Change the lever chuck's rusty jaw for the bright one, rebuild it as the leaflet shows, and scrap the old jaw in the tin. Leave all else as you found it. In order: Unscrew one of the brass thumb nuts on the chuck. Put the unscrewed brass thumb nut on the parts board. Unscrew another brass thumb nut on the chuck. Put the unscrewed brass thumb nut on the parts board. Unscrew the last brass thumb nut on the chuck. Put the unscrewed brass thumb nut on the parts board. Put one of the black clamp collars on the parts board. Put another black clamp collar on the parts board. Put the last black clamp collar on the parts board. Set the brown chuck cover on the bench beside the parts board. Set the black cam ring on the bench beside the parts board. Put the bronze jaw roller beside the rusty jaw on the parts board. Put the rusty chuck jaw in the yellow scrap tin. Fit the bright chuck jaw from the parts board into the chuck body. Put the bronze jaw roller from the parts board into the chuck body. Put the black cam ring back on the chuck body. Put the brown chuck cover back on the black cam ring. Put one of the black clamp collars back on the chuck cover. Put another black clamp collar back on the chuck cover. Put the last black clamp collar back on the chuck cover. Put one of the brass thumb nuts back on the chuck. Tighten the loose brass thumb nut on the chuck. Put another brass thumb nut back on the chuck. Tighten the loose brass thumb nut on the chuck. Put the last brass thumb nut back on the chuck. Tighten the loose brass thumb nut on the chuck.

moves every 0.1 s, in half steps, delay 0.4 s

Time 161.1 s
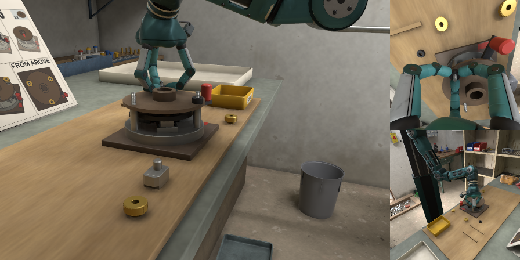C520 R484538412500600500543500410016t500483635i514508636m486508636e556494393

R499480502
R499480502
R499480502
R502486501
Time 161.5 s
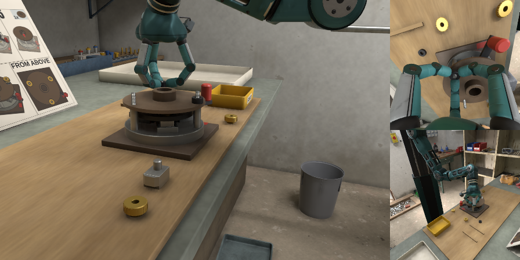C520 R484535412500600500543500410016t500483635i514508636m486508636e556493393

R502488501
R506482505
R512472514
R529474532
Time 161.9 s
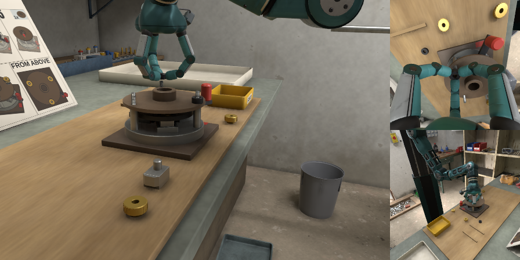C520 R484531412500600500543500410016t500483635i514508636m486508635e555493393

R545484547
R555494557
R555500559
R549510552
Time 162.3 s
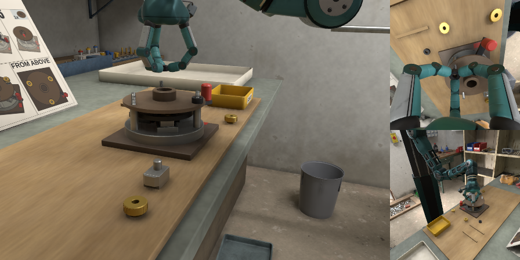C520 R487527415500600500543500410016t500483635i514508636m486508635e556493395

R541522541
R530544530
R525564524
R518576516
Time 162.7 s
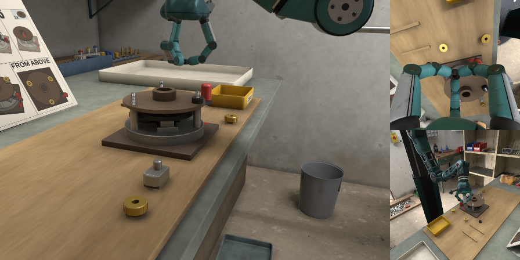C520 R497527427500600500543500410016t500483635i514508636m486508635e564497398

R512578511
R505572506t500504498i492495494
R502564504
R502552501
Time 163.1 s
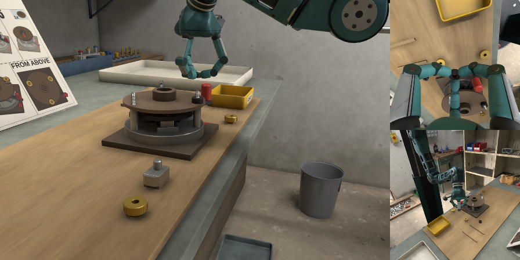C520 R503538432500600500543500410016t500483635i514508636m486508635e571499398

R500544500
R500532500
R500520500
R500510500
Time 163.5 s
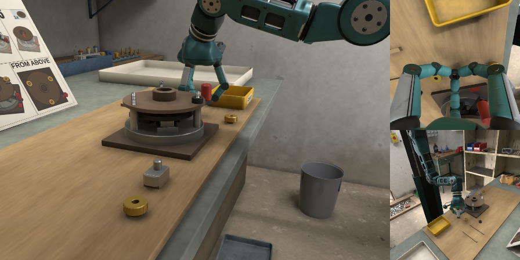C520 R504553433500600500543500410016t500483636i514508635m486508635e574500398

hold
hold
hold
Rt500502499i496497497m504497498
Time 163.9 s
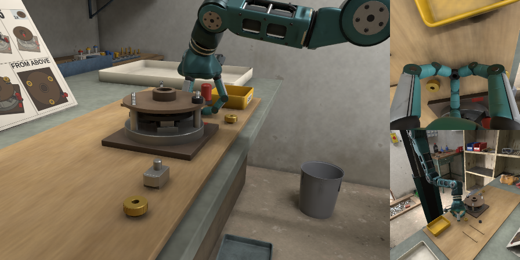C520 R504557433500600500543500410016t500483636i514508635m486508635e574500398

R500498500t500501500i499500500m501500500
Rt500499500i501500500m499500500
Rt500498500i501501500m498501500
Rt500498499i502501499m498501499
Rt500497499i502501499m498501499
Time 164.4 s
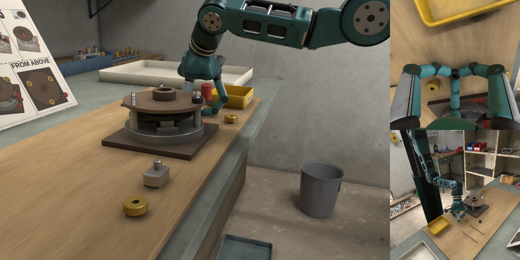C520 R504557433500600500543500410016t500483636i514508636m486508636e574500398

Rt500495500i505503500m496503500
Rt500496501
Rt500498501i503502501m497502501
hold
